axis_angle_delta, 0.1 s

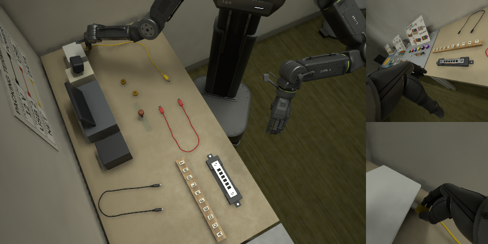R 126 -727 44, 14 -19 -97, -82 -58 -1, 11, tips 12 25 105, 20 49 106, 5 50 105, -9 36 47, -18 35 43. L 444 189 253, 0 0 -100, -100 0 0, 81, tips 13 10 103, 18 -89 104, 3 -89 105, -11 -90 102, -24 -88 86. Base. Camera 959 -38 1198, -41 -9 -91, -23 97 1

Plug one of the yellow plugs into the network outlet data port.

right position: 0.2 -0.1 0.1; gripper: 0.0; thumb: 0.4 2.5 -0.9; index: -0.3 -1.4 -0.6; middle: -0.1 -1.0 -0.5; ring: 0.0 0.0 0.0; little: 0.0 0.0 0.0
left position: 0.0 0.0 0.0; rotation: -0.37 0.93 0.00 0.1
base: 0.0 0.0 0.0
